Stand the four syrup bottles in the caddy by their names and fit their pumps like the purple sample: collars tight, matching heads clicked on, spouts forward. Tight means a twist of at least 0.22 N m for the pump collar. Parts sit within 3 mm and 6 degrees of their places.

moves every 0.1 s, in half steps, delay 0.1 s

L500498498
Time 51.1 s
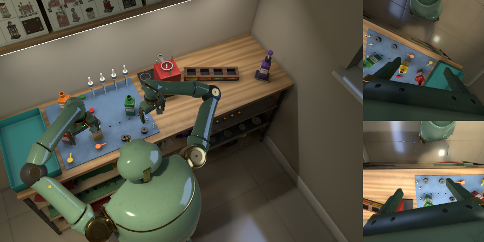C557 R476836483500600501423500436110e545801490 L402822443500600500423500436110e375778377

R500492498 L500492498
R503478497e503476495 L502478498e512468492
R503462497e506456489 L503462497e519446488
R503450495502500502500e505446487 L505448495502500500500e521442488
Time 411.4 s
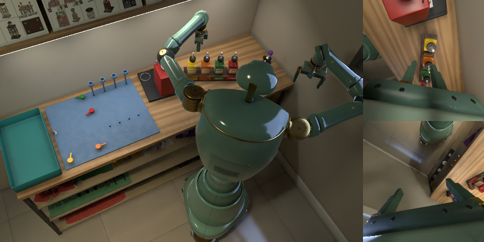C557 R671818524501600500405501533110e710780466 L527840602500600501506499600036e481807551

L386484438498484500500
L385484438498482500500
L386486438498482502500
L388488439496482501500
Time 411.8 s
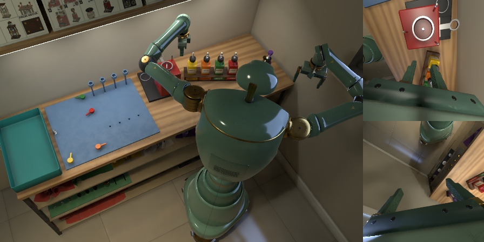C557 R671818524501600500406501533110e710780466 L505837591500600501495499600036e462803533

L386494438496482499500
L386502438498484500500
L388518441500484502500
L390532443500484502500
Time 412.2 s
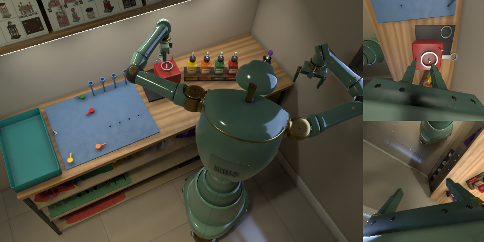C557 R671818524501600500406501533110e710780466 L481836577501600500482500598036e450799511

L397544445498486500500
L411554450498490500500
L440558466500492502500
L467554483502494502500
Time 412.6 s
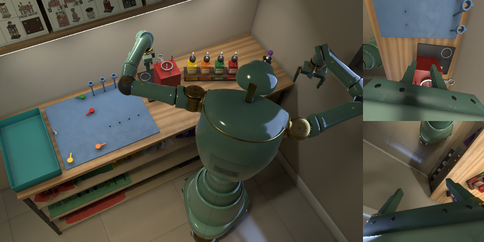C557 R671818524501600500406501533110e710780466 L459849565500600500472500596036e447797495

L487532495
L496510499500498500500
hold
hold
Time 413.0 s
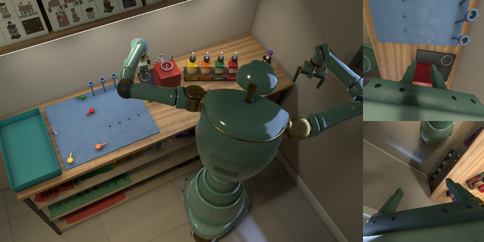C557 R671818524501600500406501533110e710780466 L457853565500600500470500595036e447797493

hold
B498502500
B494505500
B491509500
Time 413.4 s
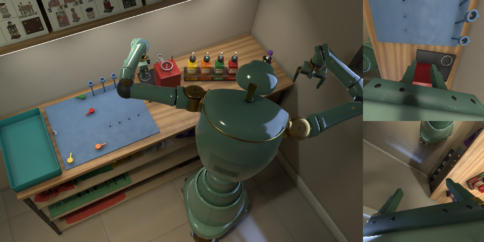C557 R670818523501600500405501533110e709780465 L455853564500600500470500595036e445797493

B487513500
B483516500
B480519500
B477522500
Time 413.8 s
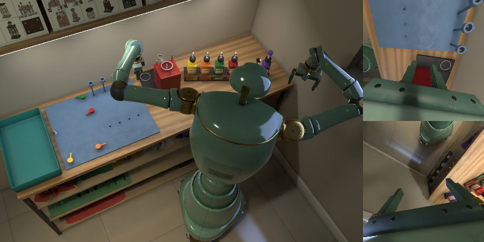C557 R660818518501600500405501533110e700780460 L445853559500600500470500595036e436797488

B474524501
L498500498 B471526501
B469529500
B468530500
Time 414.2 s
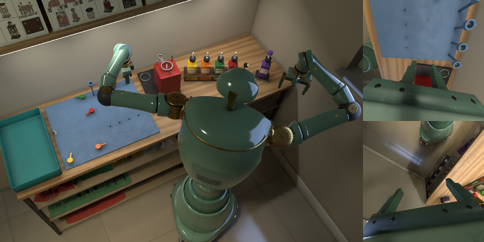C557 R646818511501600500405501533110e685780453 L431853551500600500470500595036e421797480

B466531500
B466532500
B466532501
B466532501
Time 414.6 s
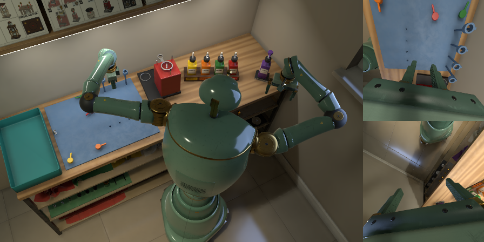C557 R627818501501600500405501532110e667780443 L413853541500600500470500595036e403797470

B467532500
B468530500
B469529501
B471528501
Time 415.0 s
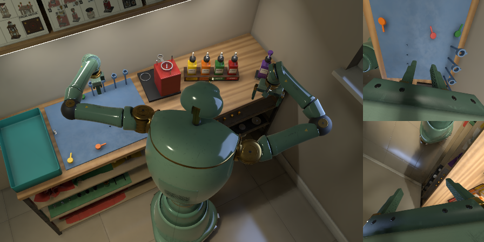C557 R610818492501600500405501532110e649780434 L395853532500600500470500595036e385797461

B473525500
B476522500
B479519500
B482517500
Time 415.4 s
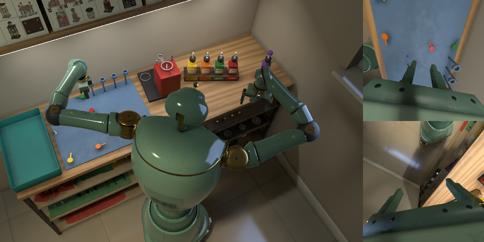C557 R595818484501600500405501532110e636780427 L381853524500600500470500595036e372797454

B486513500
B490509500
B494506500
hold
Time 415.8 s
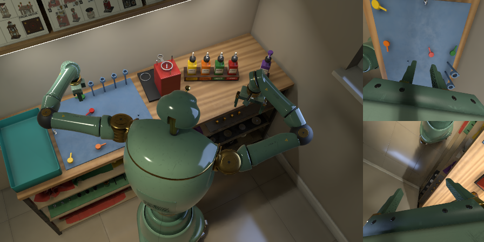C557 R591818482501600500405501532110e630780424 L376853522500600500470500595036e366797451

hold
hold
hold
hold
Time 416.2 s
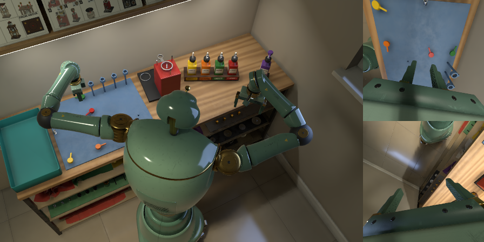C557 R591818482501600500405501532110e630780424 L376853522500600500470500595036e366797451

L484514490500498500500
L467530483500496500500
L453546473500492500500
L442556467500490500500
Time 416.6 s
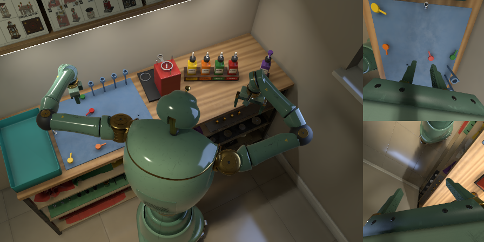C557 R591818482501600500405501532110e630780424 L370860519500600500466500594036e366797447

L436558466500488500500
L434560465502486500500e499512477
L434560465502486500500e499520477
L434560465500484500500
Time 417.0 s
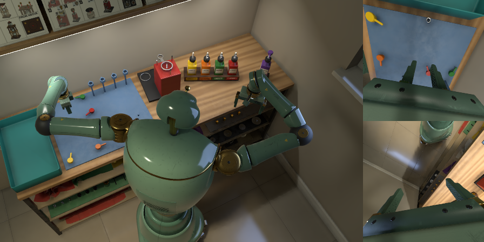C557 R591818482501600500405501532110e630780424 L355873511500600500457500590036e366800442

L434562465500486500500
L436562466500486502500
L438558466500488502500
L439554468502490502500
